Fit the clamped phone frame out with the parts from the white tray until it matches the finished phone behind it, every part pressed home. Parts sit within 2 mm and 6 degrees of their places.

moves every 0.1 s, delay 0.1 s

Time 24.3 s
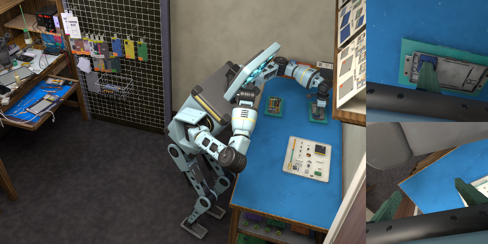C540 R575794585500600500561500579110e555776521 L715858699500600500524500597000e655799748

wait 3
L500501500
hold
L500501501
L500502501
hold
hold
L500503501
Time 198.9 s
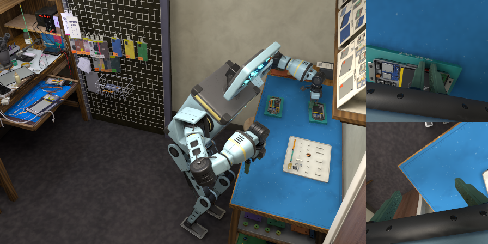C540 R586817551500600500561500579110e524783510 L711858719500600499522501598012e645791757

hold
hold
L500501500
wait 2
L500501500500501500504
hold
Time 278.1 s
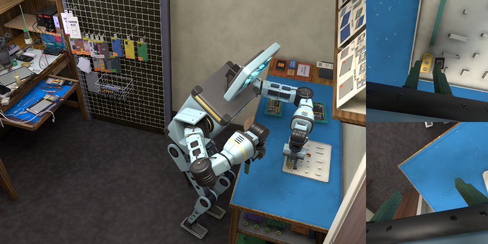C540 R586817551500600500561500579110e524783510 L649861591500600500594500465026e672799664

L500503501
hold
hold
hold
L499500501
L499501502
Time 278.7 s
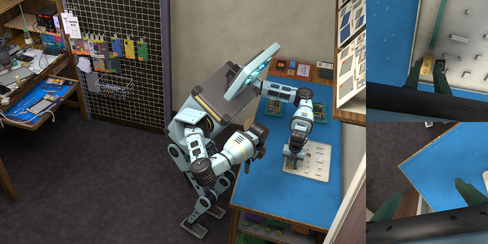C540 R586817551500600500561500579110e524783510 L649862591500600499594499465026e672800665

hold
hold
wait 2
L501500500
hold
hold
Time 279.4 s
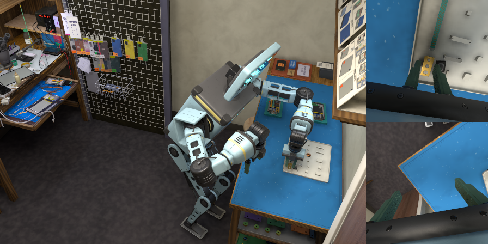C540 R586817551500600500561500579110e524783510 L649862592500600499594499465026e673800665

hold
L500500500500500500497
L499500500
L499500500500500500497
hold
L500500499500500500497
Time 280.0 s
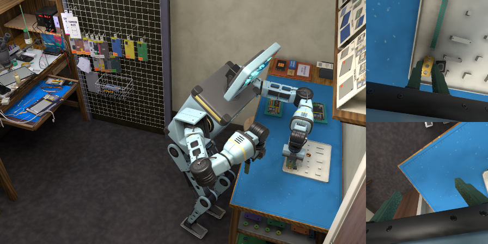C540 R586817551500600500561500579110e524783510 L649862592500600499594499465020e673800665

hold
L500500500
hold
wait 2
L500496500
L500490500
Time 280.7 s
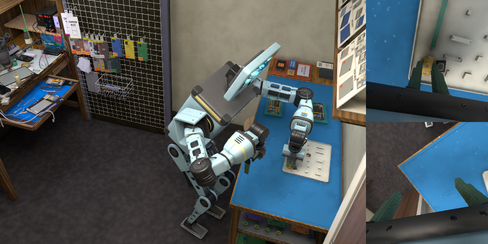C540 R586817551500600500561500579110e524783510 L649862592500600499594499465019e673800665

L501481501
L503476504
L511479515e505486517
L521485526500499500500
L526493535
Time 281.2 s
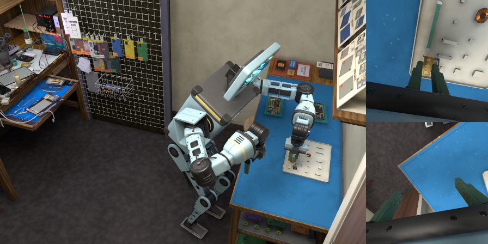C540 R586817550500600500561500579110e524783510 L652852596501600499594499465019e674795668

L526500538501498501500
L527501539
L529501539500498500500e503499544
L529501539
L528501539500498500500
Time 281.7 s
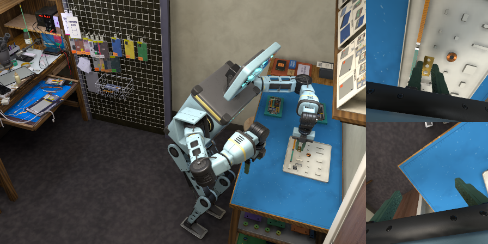C540 R586817551500600500561500579110e524783510 L667852617500600499595500468019e677795691

L528500538501498500500
L529499538501498500500
L528499538e493498536
L528499538500498500500
L529499539
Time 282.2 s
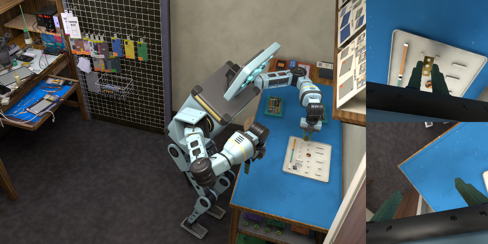C540 R586817551500600500561500579110e524783510 L682852637500600500596500471019e674795712

L530500541501498500500
L529500541501498500500
L527499540e488498527
L526500540500498500500
L527500540
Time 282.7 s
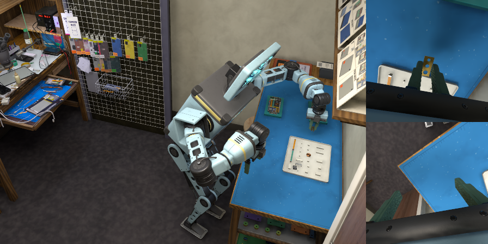C540 R586817551500600500561500579110e524783510 L697851659500600500597500474019e668796729

L529501542501498500500
L530500541
L530499539500498499500
L530499538
L529501538
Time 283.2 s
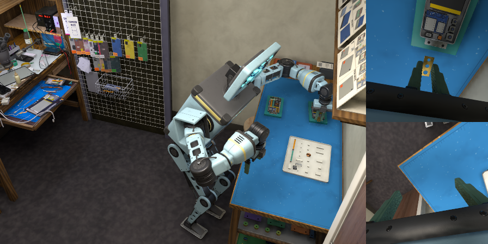C540 R586817551500600500561500579110e524783510 L712851681500600500597500477019e662796739

L526503535
L521508528
L514512518e500499500
L507512509
L502508502
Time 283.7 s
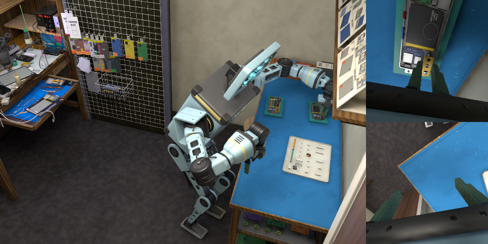C540 R586817551500600500561500579110e524783510 L723855696500600500597500477019e661797741

L500506500
L500503499
hold
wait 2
L500500499
L499501498500499500500
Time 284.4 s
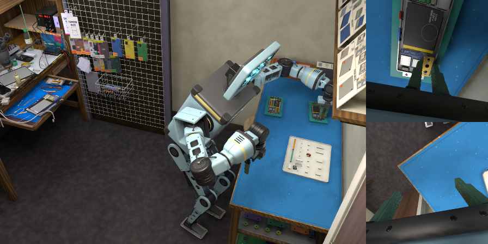C540 R586817551500600500561500579110e524782510 L723857696500600500597500477019e661797741

L499502498
L499502499
hold
L500501500
hold
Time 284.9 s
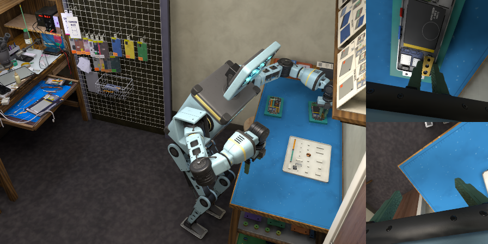C540 R586817551500600500561500579110e524782510 L723858695500600500598500478019e661797741

hold
hold
hold
L501500501
hold
L501500501
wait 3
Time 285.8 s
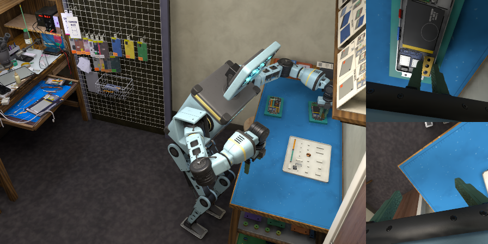C540 R586817551500600500561500579110e524782510 L723858696500600500598500478019e661797741

hold
L499500500
L499501500
L500501501
hold
hold
L500501500
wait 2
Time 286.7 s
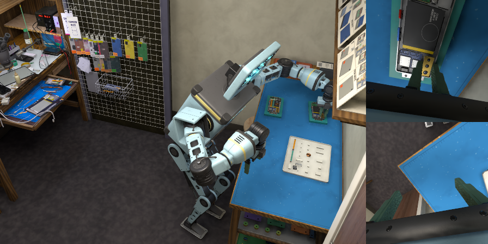C540 R586817551500600500561500579110e524782510 L723858696500600500598500478019e661797741

L500500500500500500504
hold
hold
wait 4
L500498500
L500496500500500500488
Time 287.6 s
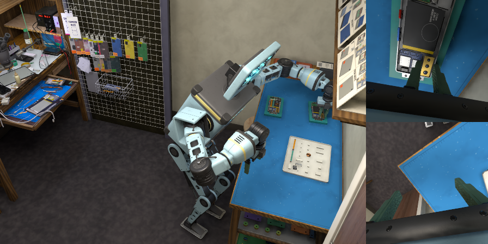C540 R586817551500600500561500579110e524782510 L723858696500600500598500478023e661797741

L500496500
hold
L500501500
L500503500
L500503500
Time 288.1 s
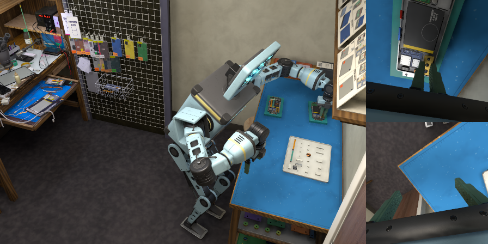C540 R586817551500600500561500579110e524782510 L723857696500600500598500478011e661797741

L500502500
L500502500
L500503500
hold
L500504500
hold
L500505500
L500506500
L501501500
L500501500
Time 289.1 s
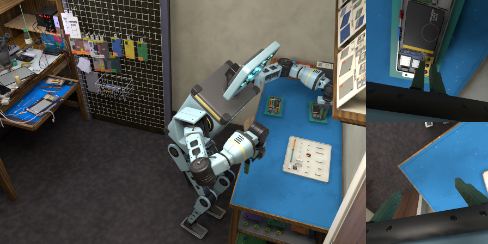C540 R586817551500600500561500579110e524782510 L723858696500600500598500478011e661797741

hold
hold
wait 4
L499500499
hold
L500501499
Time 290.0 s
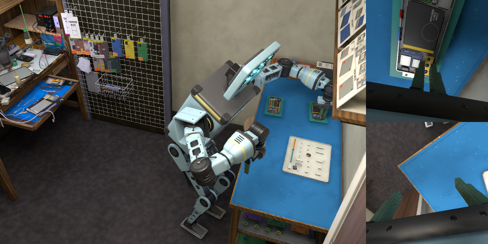C540 R586817551500600500561500579110e524782510 L723858696500600500598500478011e661797741

hold
hold
L500501500
hold
L499501500
L499502500
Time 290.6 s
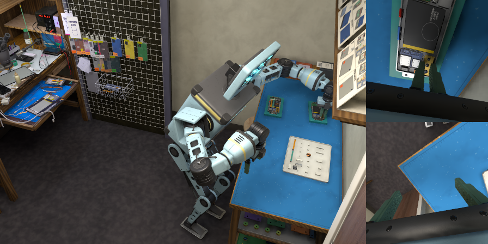C540 R586817551500600500561500579110e524782510 L723858696500600500598500478011e661797741

hold
L500503500
L500504500
hold
L500505501
L500506501
L500501500
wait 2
